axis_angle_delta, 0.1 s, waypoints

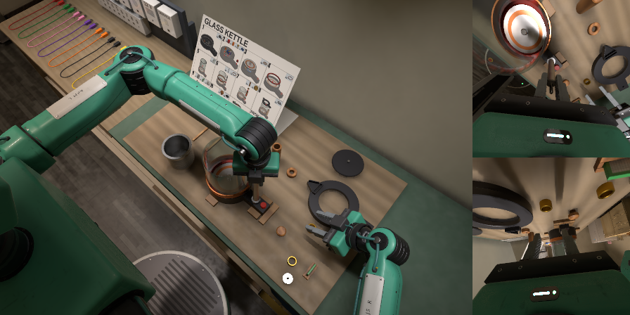R 540 -303 89, 0 77 -64, -100 0 0, 43. L 499 -120 174, 0 0 -100, 59 -81 0, 17. Base. Camera 217 -350 916, 35 37 -86, 65 -75 -6

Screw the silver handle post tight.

right position: 0.0 0.0 0.0
left position: 0.0 0.0 -0.1; rotation: 0.03 0.05 1.00 0.4; gripper: 3.1
base: 0.0 0.0 0.0
